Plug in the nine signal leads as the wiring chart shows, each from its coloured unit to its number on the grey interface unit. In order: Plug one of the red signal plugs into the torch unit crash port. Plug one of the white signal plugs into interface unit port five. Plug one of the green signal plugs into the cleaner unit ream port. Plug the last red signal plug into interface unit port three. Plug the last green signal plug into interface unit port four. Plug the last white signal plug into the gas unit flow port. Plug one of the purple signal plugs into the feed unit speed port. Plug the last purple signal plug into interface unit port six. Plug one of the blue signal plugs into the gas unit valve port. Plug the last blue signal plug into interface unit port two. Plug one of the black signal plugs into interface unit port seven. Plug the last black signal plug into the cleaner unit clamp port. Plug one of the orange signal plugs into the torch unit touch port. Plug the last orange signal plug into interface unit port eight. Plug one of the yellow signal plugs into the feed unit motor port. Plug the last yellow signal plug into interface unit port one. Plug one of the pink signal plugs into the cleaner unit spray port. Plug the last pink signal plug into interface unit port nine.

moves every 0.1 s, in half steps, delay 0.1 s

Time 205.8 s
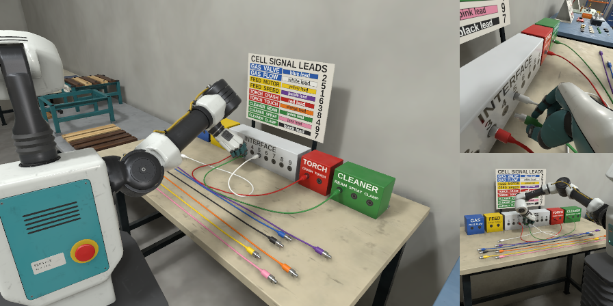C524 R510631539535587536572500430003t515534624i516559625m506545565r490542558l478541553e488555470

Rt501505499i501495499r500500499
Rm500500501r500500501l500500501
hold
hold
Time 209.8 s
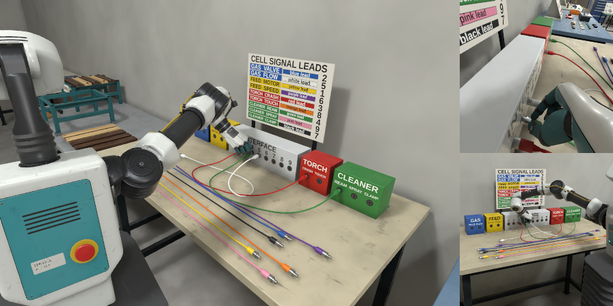C524 R515630544539586532562501422005t515533624i515561625m506544574r490540566l479539559e480558476

R500506481500484500500i500503500
R500504483
R499500491i500501500
hold
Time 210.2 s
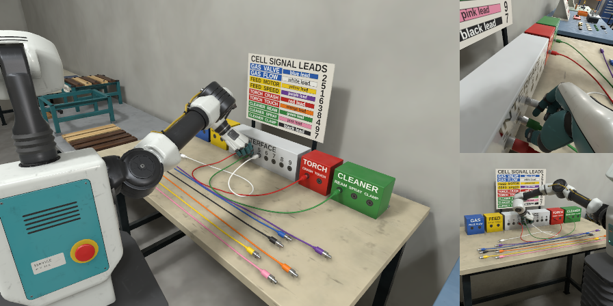C524 R515631542536586535568501427013t515527625i515566625m506544574r490540566l479539560e485557473

hold
hold
R496498492500498500500
R493502491
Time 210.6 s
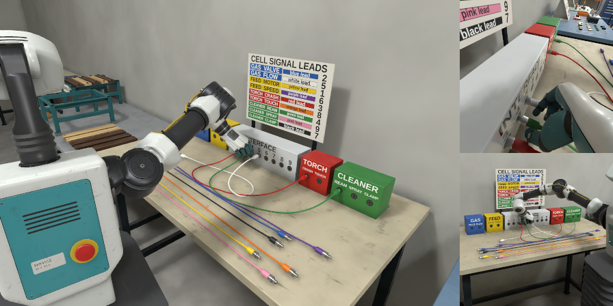C524 R515631543537586534568501426013t515527625i515566625m506544574r490540566l479539560e485557473

R495502492
hold
hold
hold
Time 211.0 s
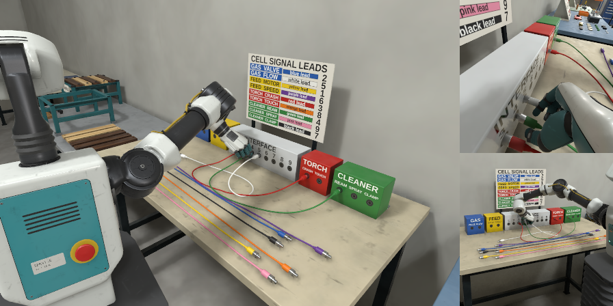C524 R514632542536587535568501427013t515527625i515566625m506544574r490540566l479539560e485557473

Rt500506500i500496500
hold
Rt500506500i500496500
Rt500500499i500495500
hold
